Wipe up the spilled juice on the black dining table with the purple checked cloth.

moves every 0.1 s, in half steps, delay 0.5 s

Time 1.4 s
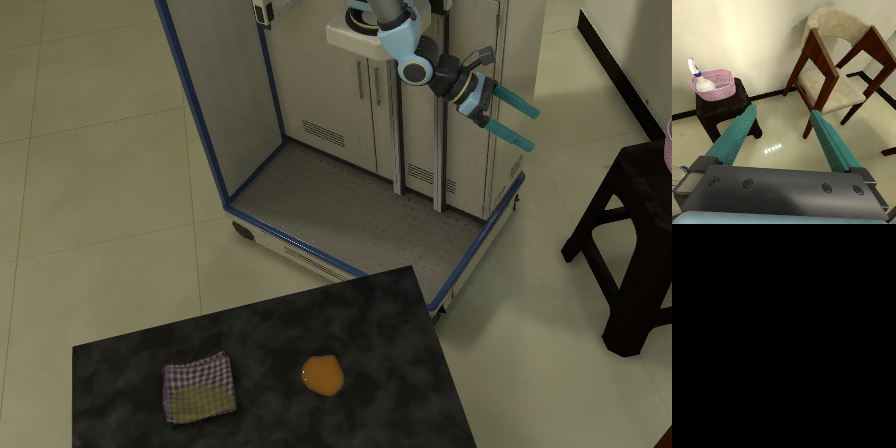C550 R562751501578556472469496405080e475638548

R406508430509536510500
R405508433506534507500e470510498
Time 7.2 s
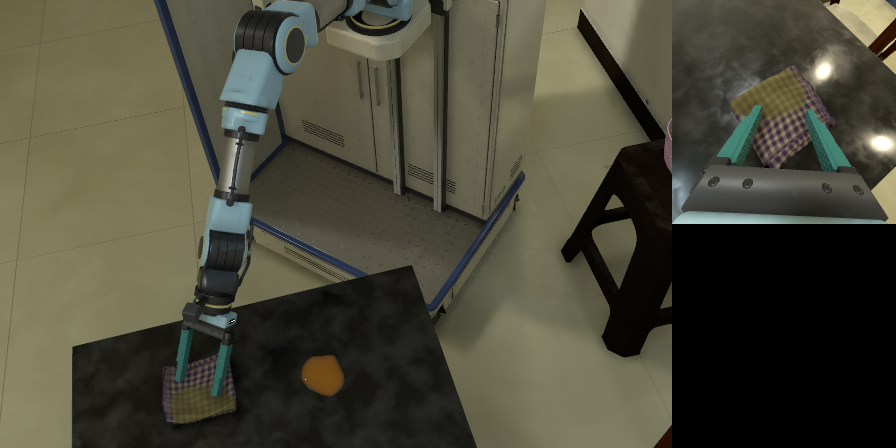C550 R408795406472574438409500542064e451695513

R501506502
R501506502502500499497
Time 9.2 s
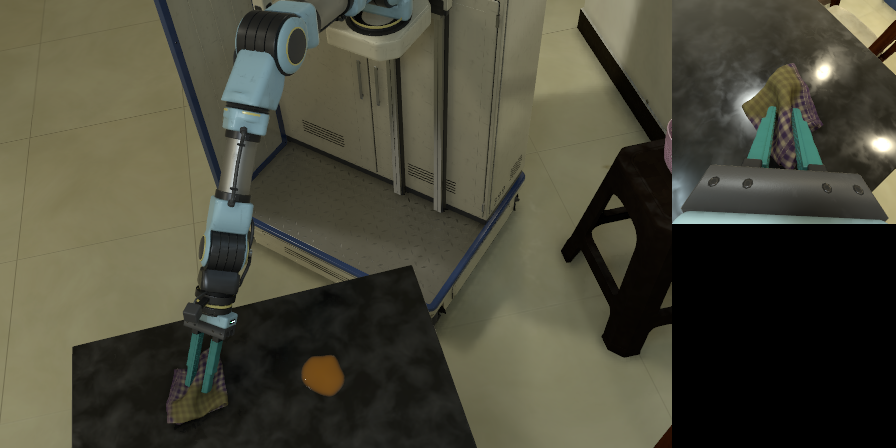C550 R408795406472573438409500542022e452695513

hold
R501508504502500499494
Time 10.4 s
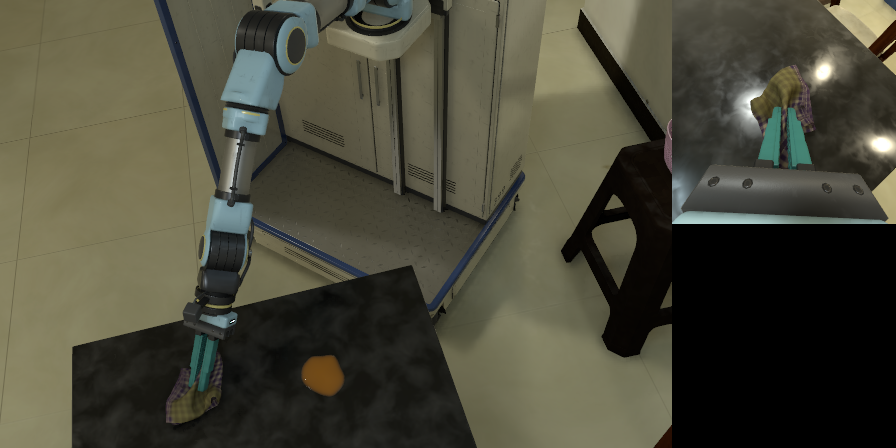C550 R408795406472573438409500542008e451695513

hold
hold
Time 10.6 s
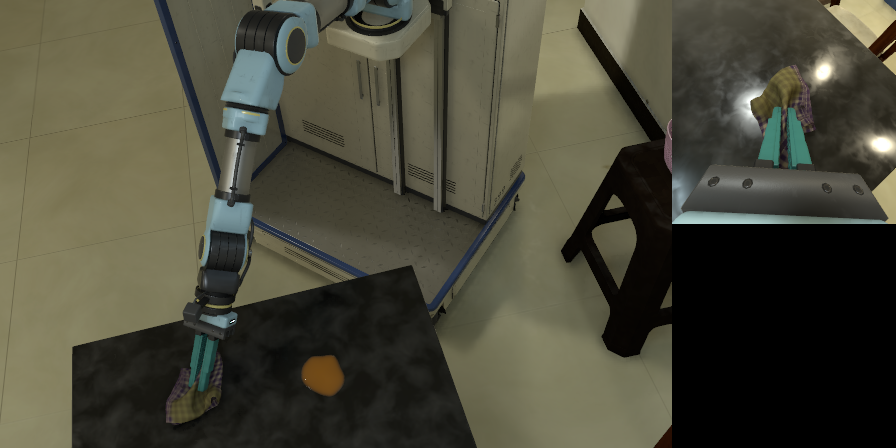C550 R408795406472573438409500542008e452695513

hold
hold
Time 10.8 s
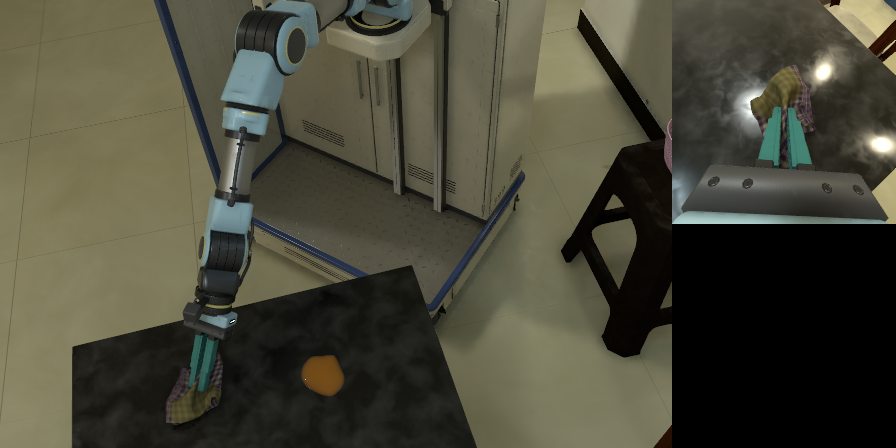C550 R408795406472573438409500542008e452695513

hold
hold
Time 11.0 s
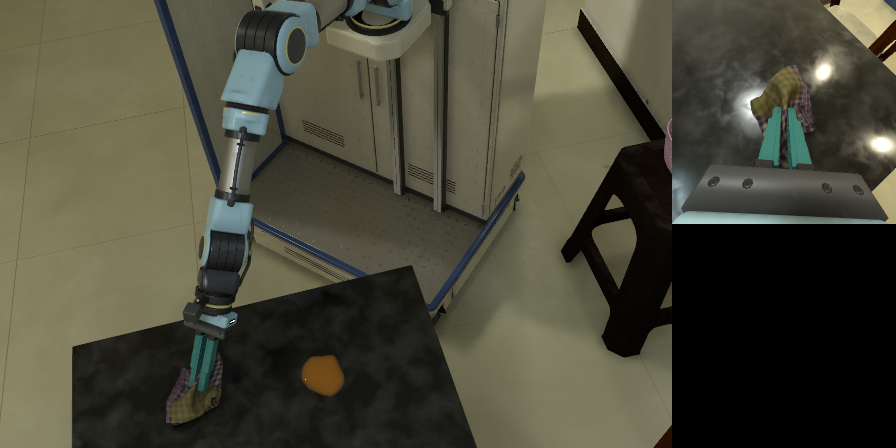C550 R408795406472573438409500542008e452695513

hold
hold
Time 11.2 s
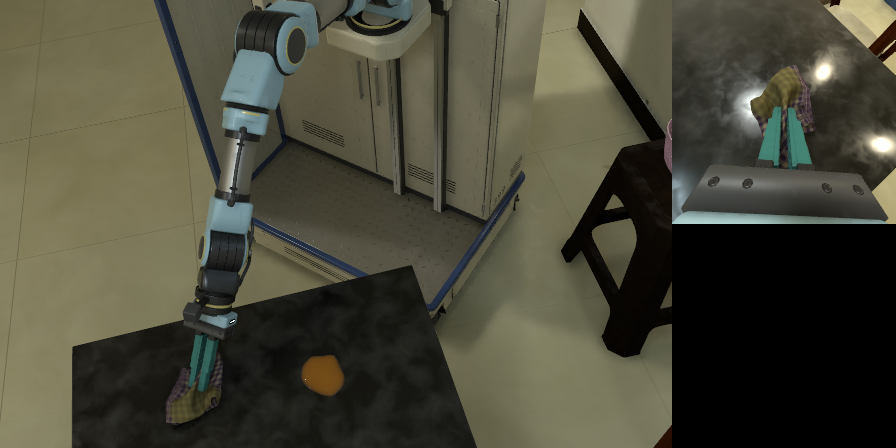C550 R408795406472573438409500542008e452695513

hold
hold
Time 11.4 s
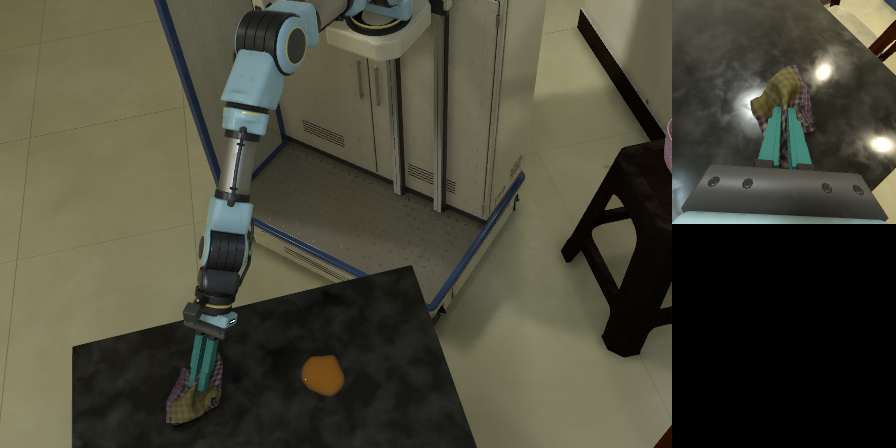C550 R408795406472573438409500542008e452695513

hold
hold
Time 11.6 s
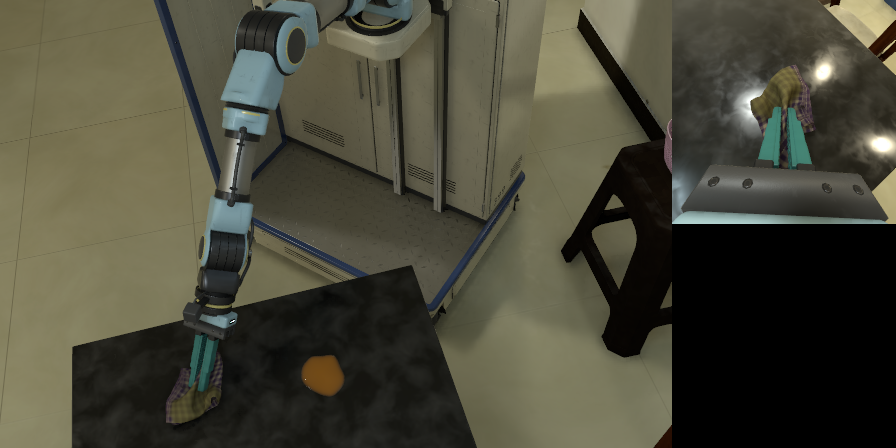C550 R408795406472573438409500542008e452695513

hold
hold
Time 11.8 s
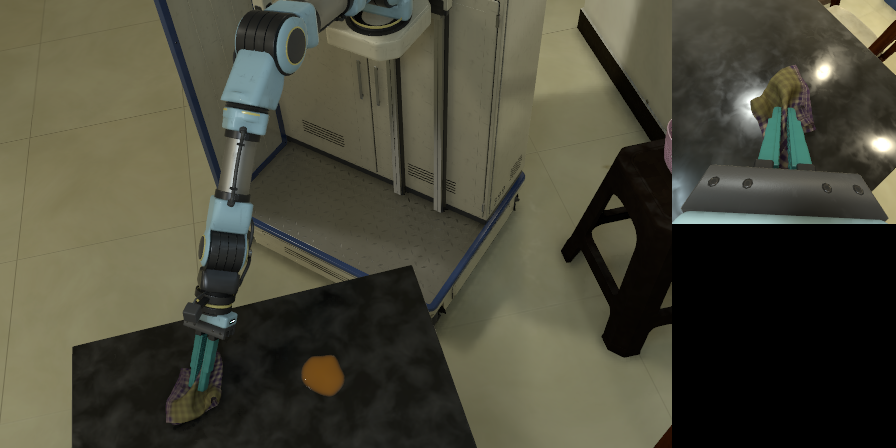C550 R408795406472573438409500542008e452695513

hold
hold
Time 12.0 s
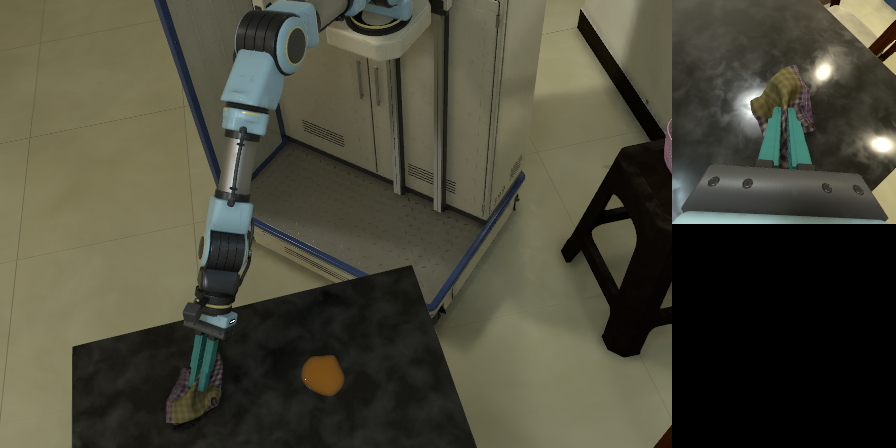C550 R408795406472573438409500542008e452695513

hold
hold
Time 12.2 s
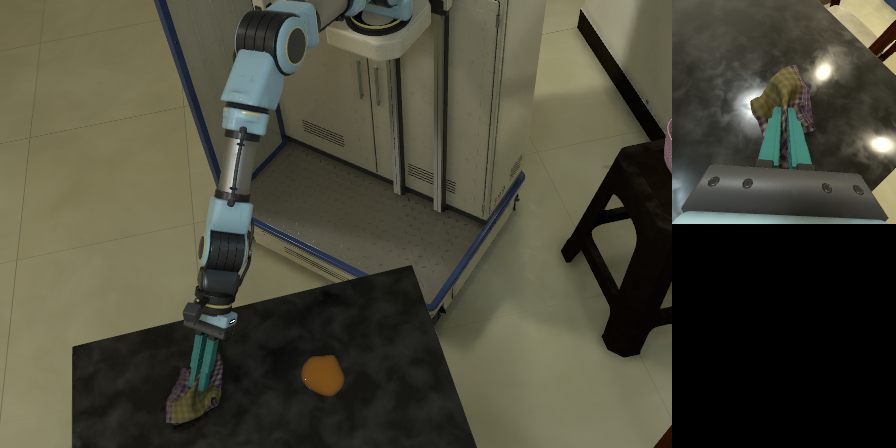C550 R408795406472573438409500542008e452695513

hold
hold
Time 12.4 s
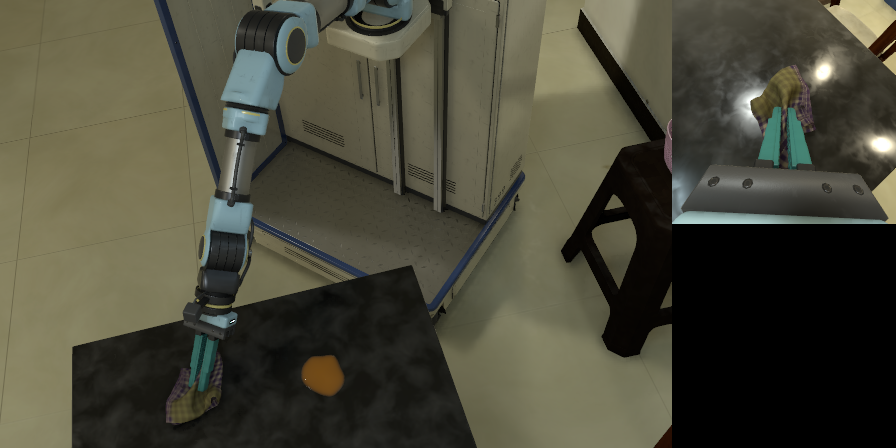C550 R408795406472573438409500542008e452695513

hold
hold
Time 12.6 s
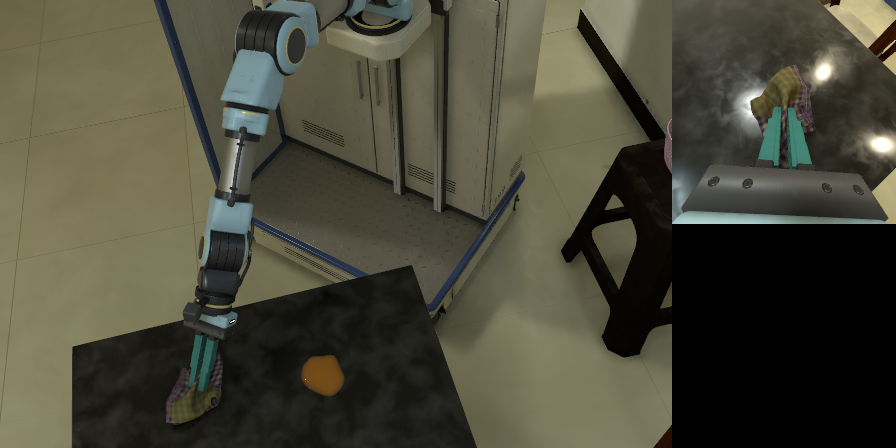C550 R408795406472573438409500542008e452695513

hold
hold
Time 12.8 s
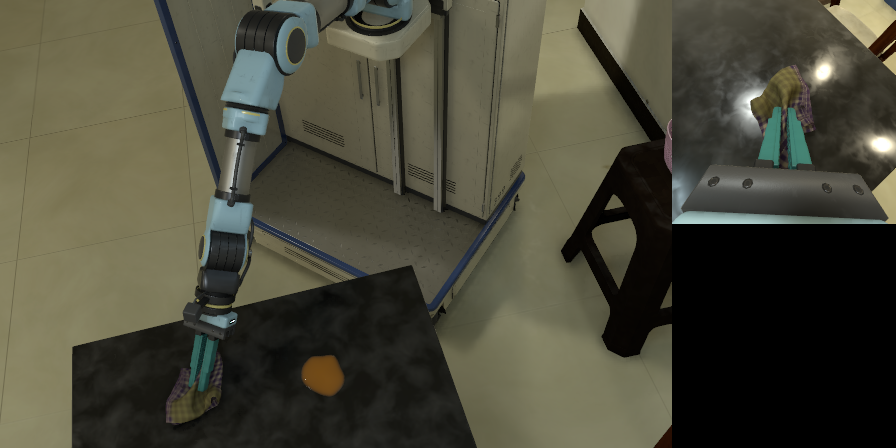C550 R408795406472573438409500542008e452695513

hold
hold
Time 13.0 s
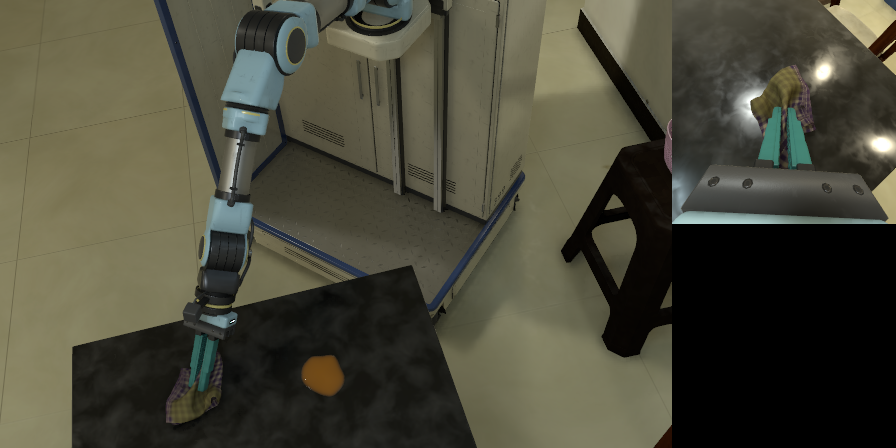C550 R408795406472573438409500542008e452695513

hold
hold
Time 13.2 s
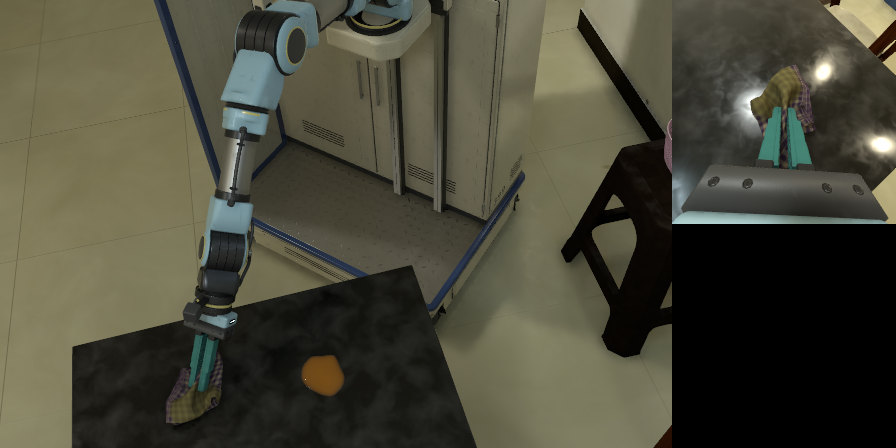C550 R408795406472573438409500542008e452695513

hold
hold
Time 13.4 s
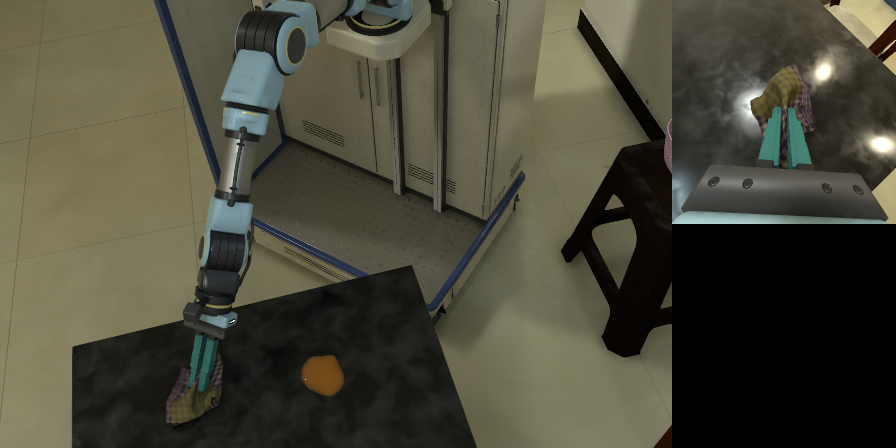C550 R408795406472573438409500542008e452695513

hold
hold
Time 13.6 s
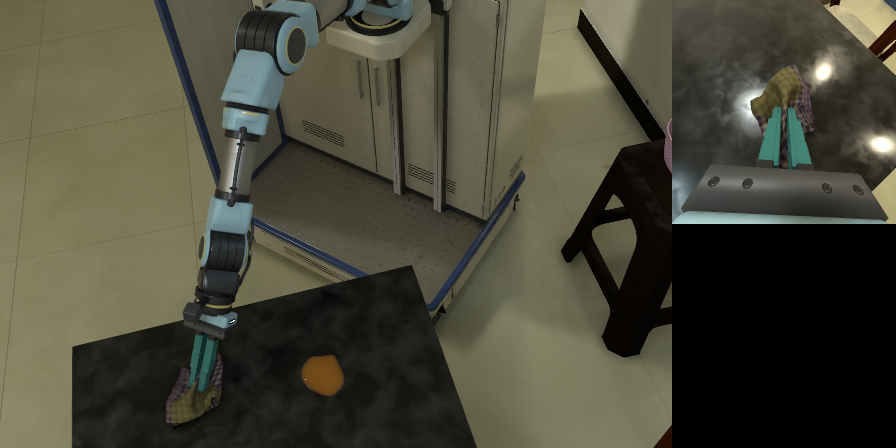C550 R408795406472573438409500542008e452695513

hold
hold
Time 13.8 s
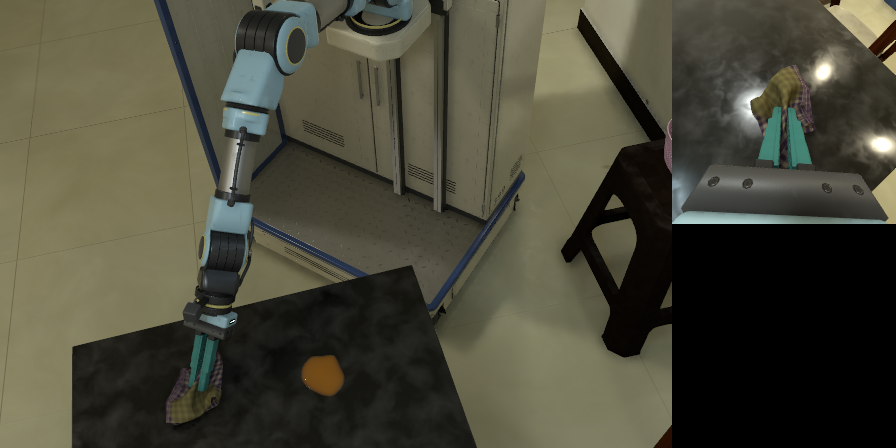C550 R408795406472573438409500542008e452695513

hold
hold
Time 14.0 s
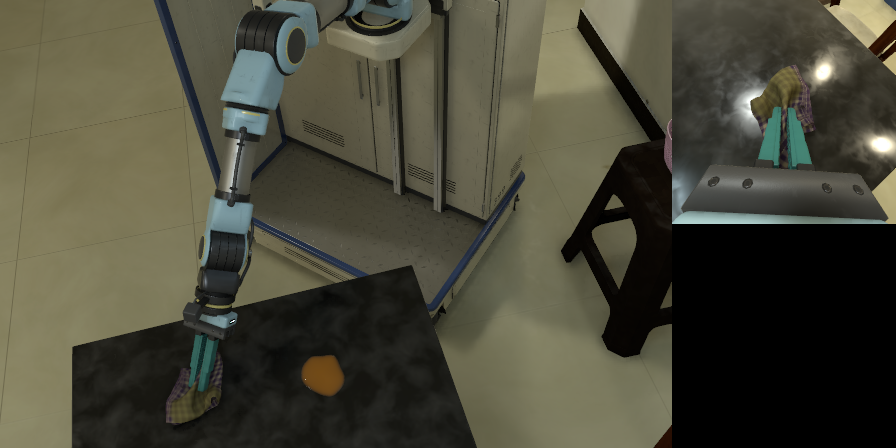C550 R408795406472573438409500542008e452695513

hold
hold
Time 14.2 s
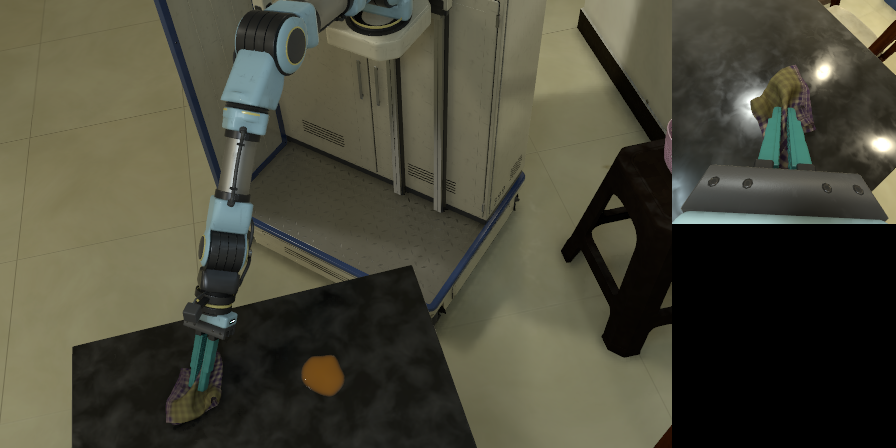C550 R408795406472573438409500542008e452695513

hold
R501506504
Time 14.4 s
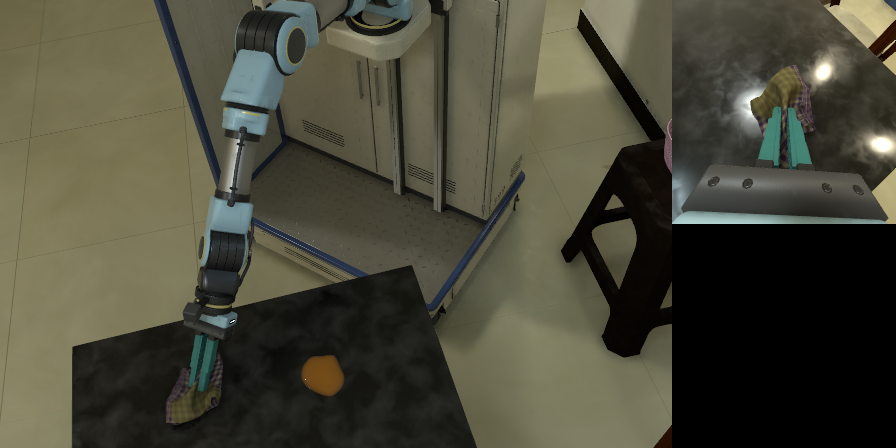C550 R408795406472573438409500542008e452695513

R503494503
R509478504502496499500
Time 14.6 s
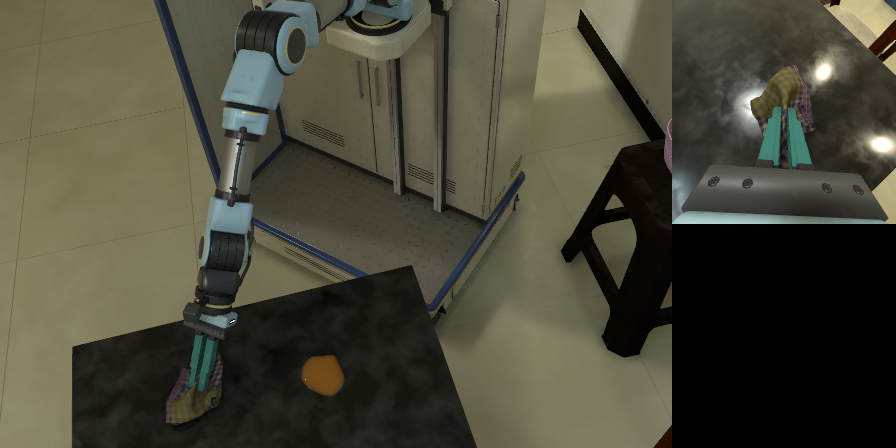C550 R408795406472573438409500542008e452695513

R522462504502494499500
R540452503502492499500
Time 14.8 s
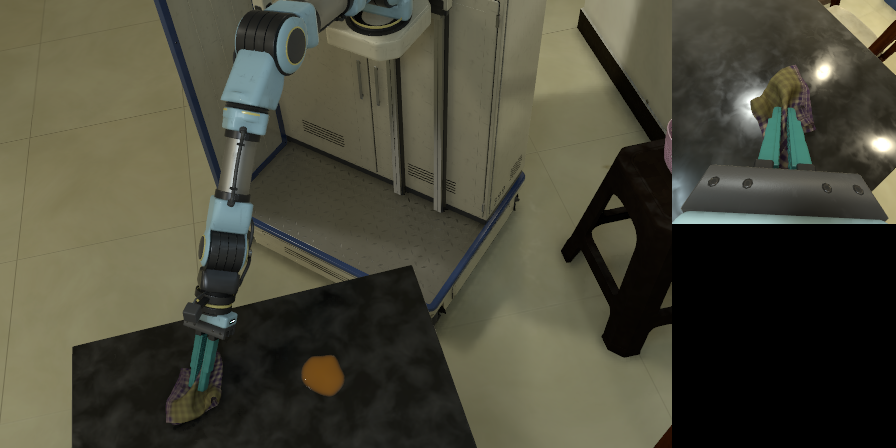C550 R408795406472573438409500542008e452695513

R569458504502490499500
R589468507502490499500
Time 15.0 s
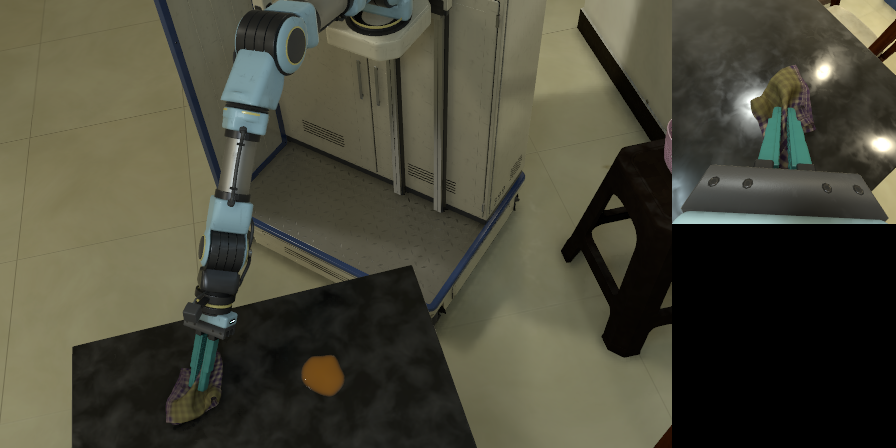C550 R408795406472573438409500542008e452695513

R600482508502490499500
R600492508502488499500
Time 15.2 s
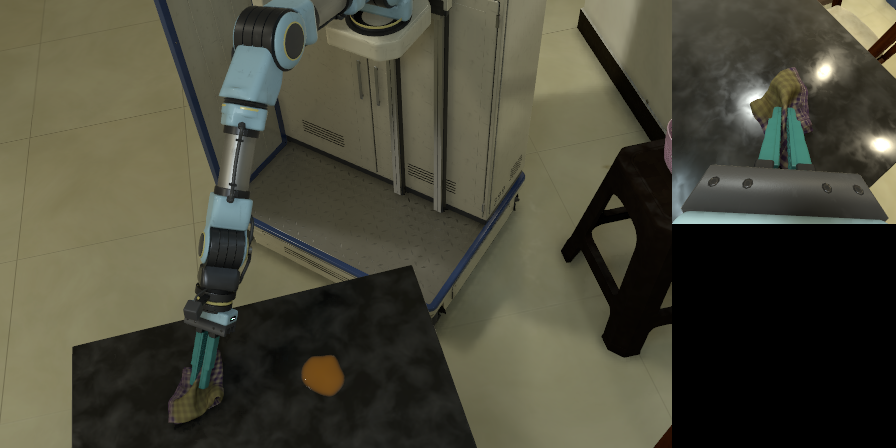C550 R410791406473574438408500540008e451691515

R600498508502488499500
R602500509502488499500
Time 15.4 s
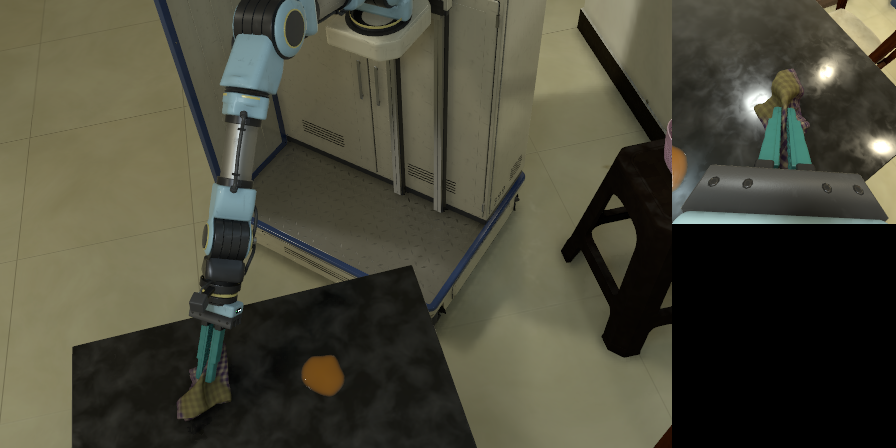C550 R417786406476574438407500536008e454685515

R604504509502488499500
R595514507504490499500
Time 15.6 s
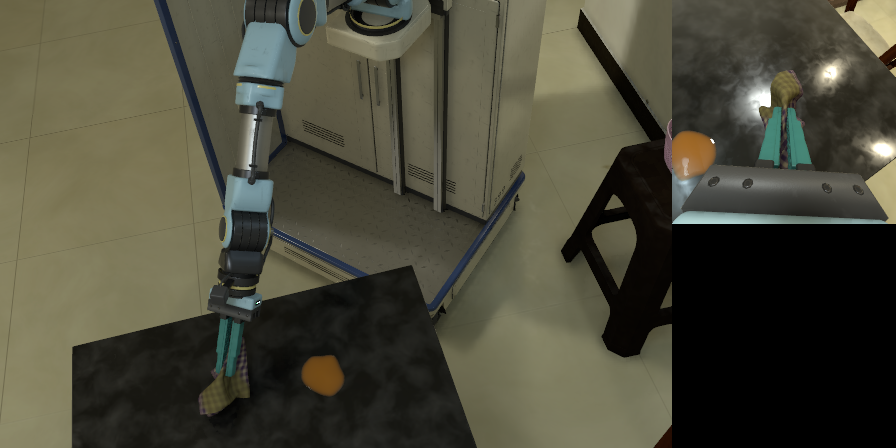C550 R428784407478575437406500533008e461680514

R576526506504490499500
R555534505502492499500
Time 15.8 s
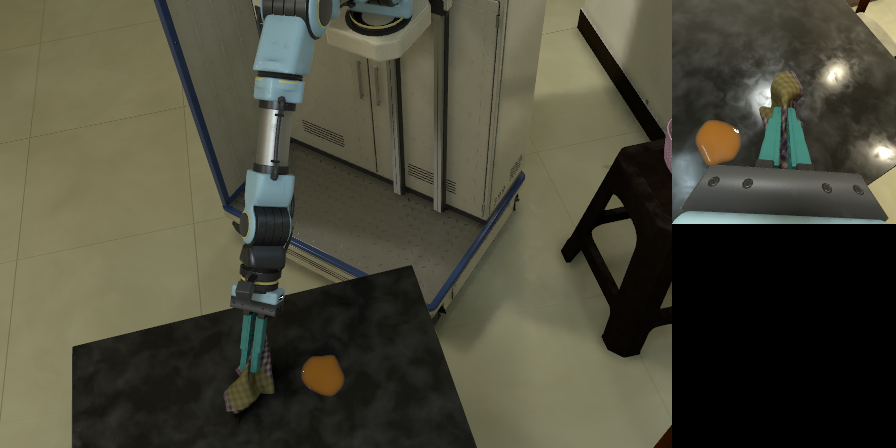C550 R438784408481575437404500528008e468677513

R533534506500494500500
R519528503500496500500
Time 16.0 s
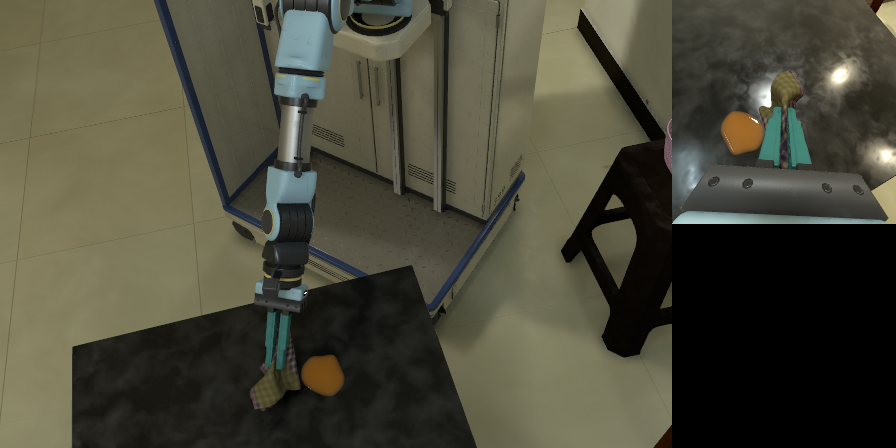C550 R449785409484576436403500524008e477675512

hold
R502504501
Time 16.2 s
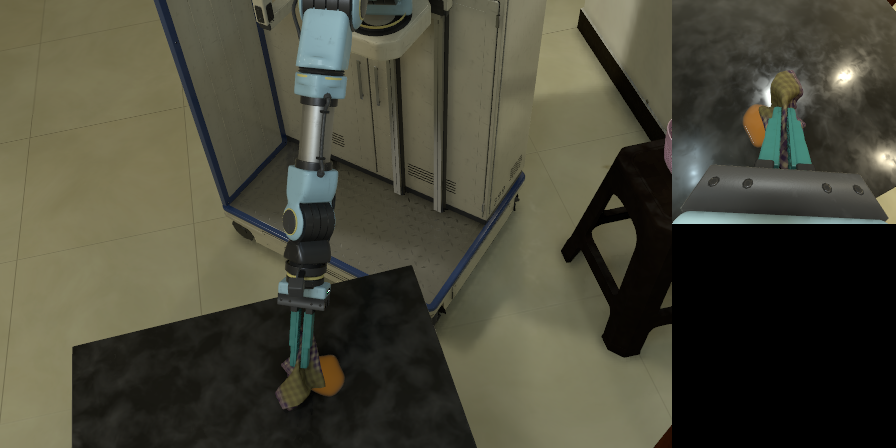C550 R458788409487577437402500521008e482675511

hold
hold
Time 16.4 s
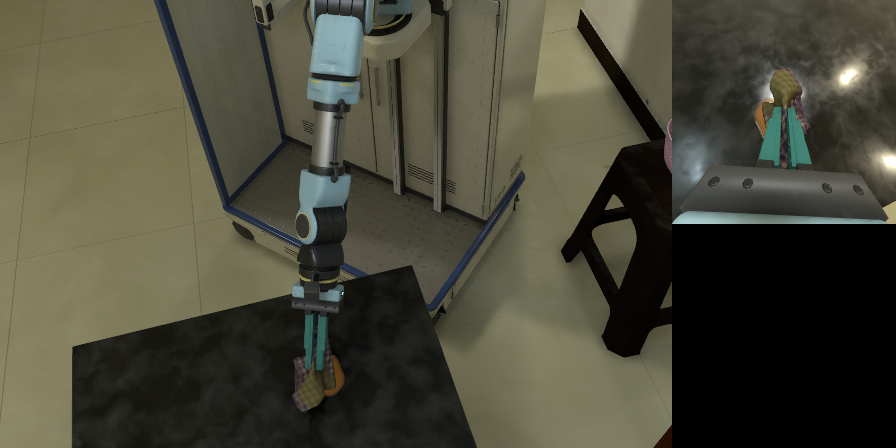C550 R462792410488577437402500518008e486677509

hold
hold
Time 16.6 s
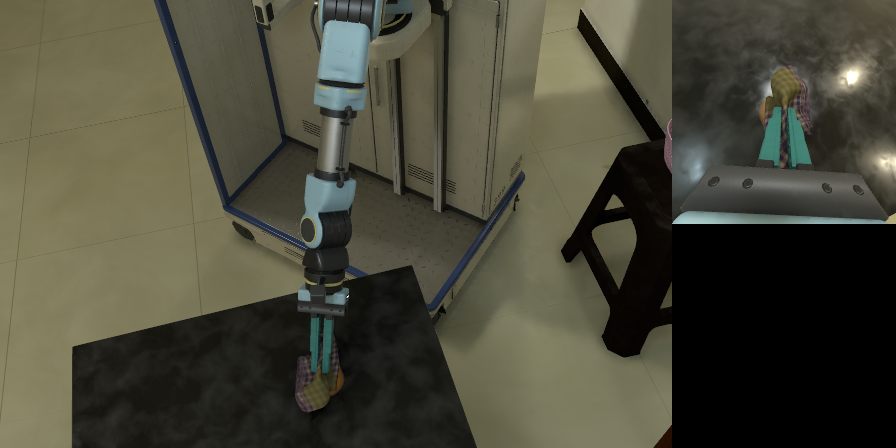C550 R463793410488577437402500518008e487678509

R495504504
R491506507
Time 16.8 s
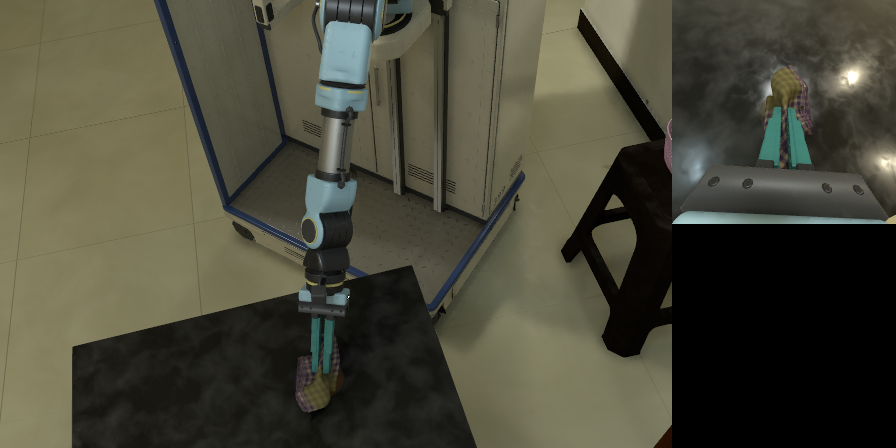C550 R463793410488577437402500518008e488678508

R499506513
R514506515
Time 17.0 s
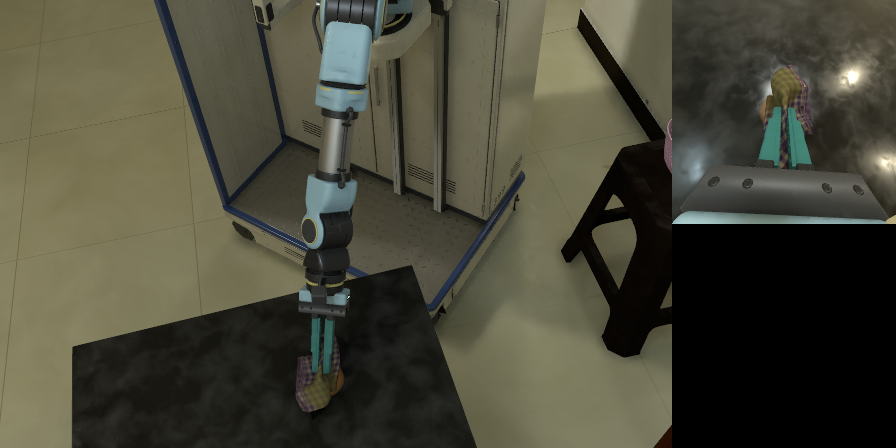C550 R463793410488577437402499518008e488678508

R539506508
R556506493
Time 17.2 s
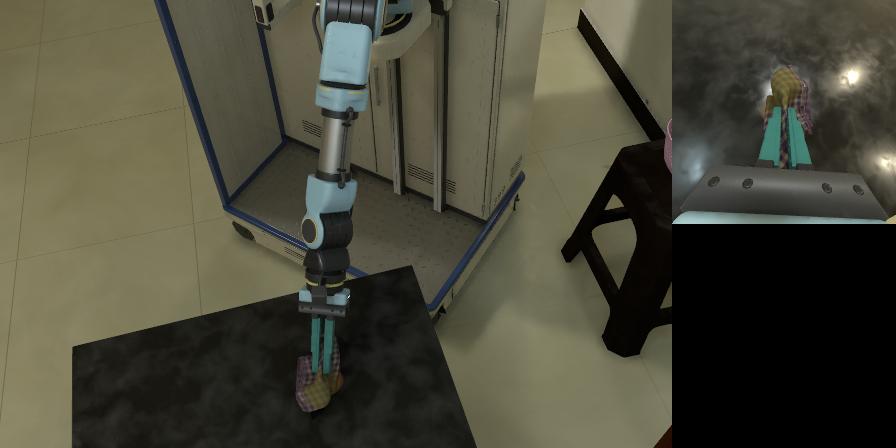C550 R463794410488577437402500518008e488678508

R554508477
R535508468
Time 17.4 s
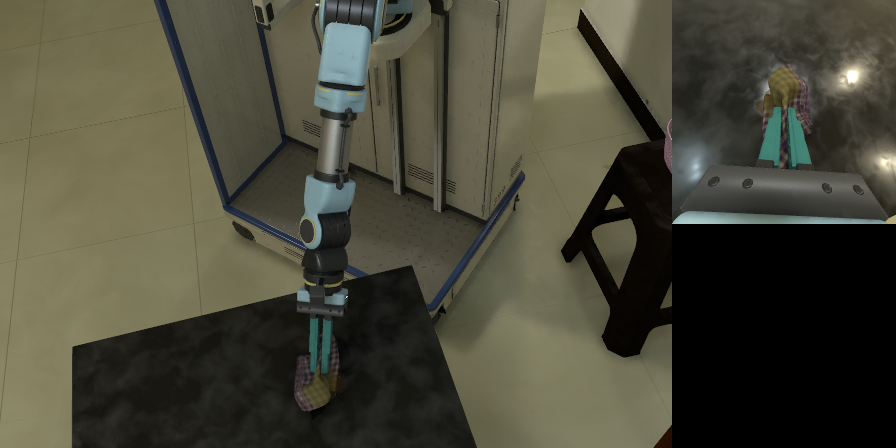C550 R462794411488577437402500518008e488678508

R498508469
R464508475
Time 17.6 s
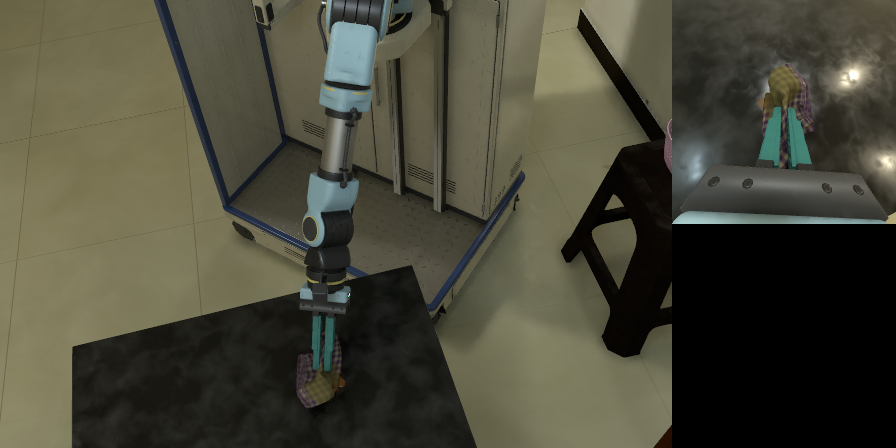C550 R466795412488576437402500518008e493678508

R431508492
R420508512
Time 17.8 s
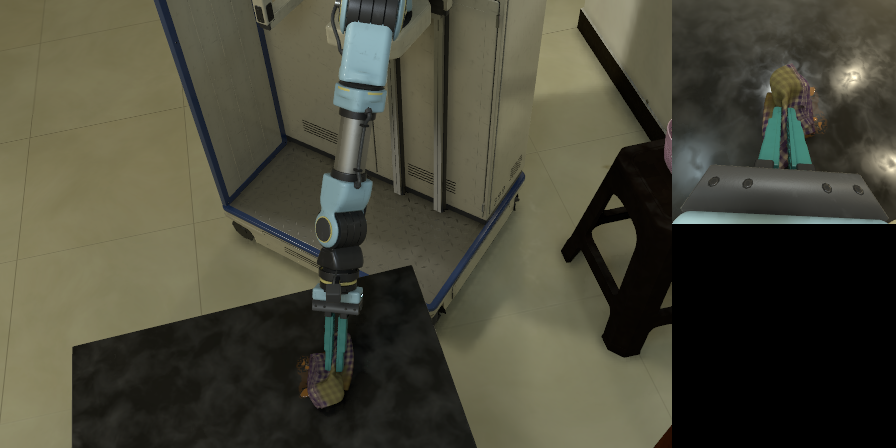C550 R471795410488576437402499518008e496679507

R427508528
R449510539
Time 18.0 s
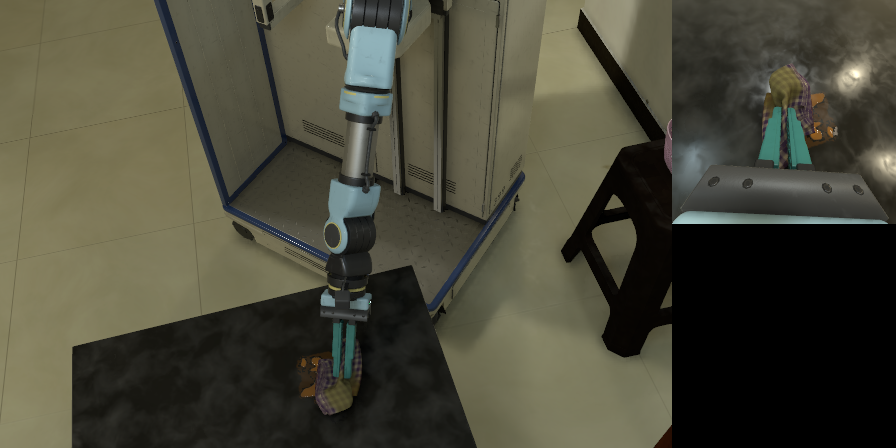C550 R472795406488577437402499518008e494681507

R483510544
R519510540
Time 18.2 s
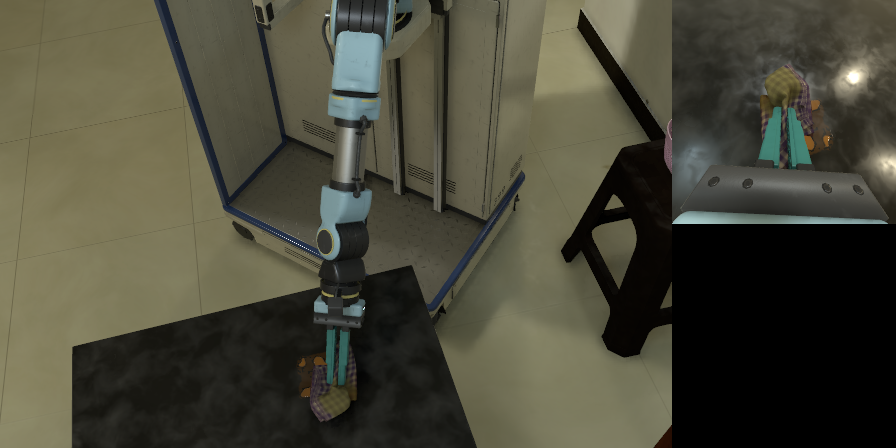C550 R468795405488576437402500518008e491682506

R554510524
R577510508
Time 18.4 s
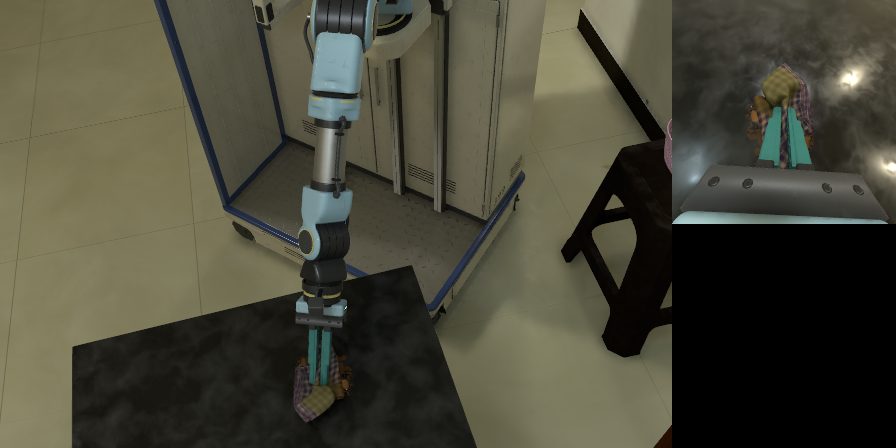C550 R460795406489576436402500517008e484682507

R586510487
R573512470
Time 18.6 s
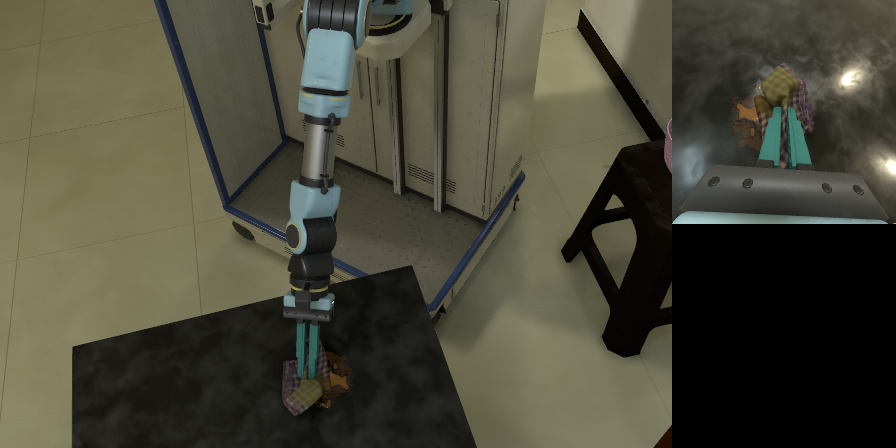C550 R456795411489576436402500517008e483680508

R541512462
R506512461
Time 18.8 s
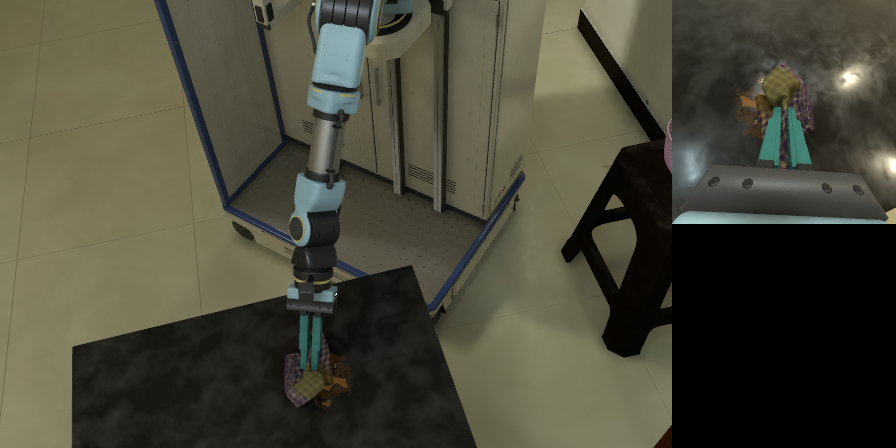C550 R460795414488576436402500518008e490678508

R465510470
R433510483
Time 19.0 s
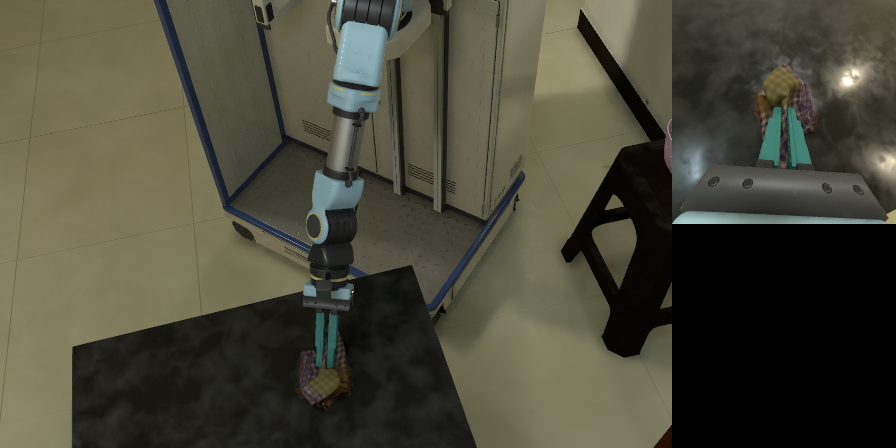C550 R469795413488576436402499518008e497679508

R410510506
R412510526
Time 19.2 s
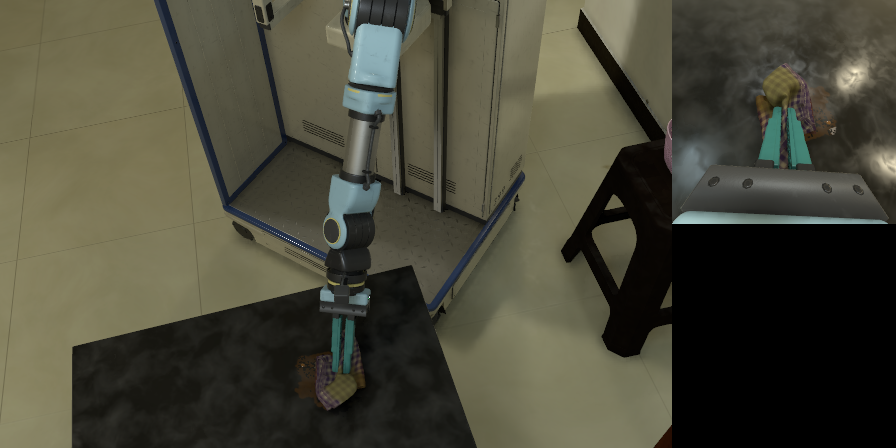C550 R473795410488576436402499518008e499680507

R435510541
R468510548
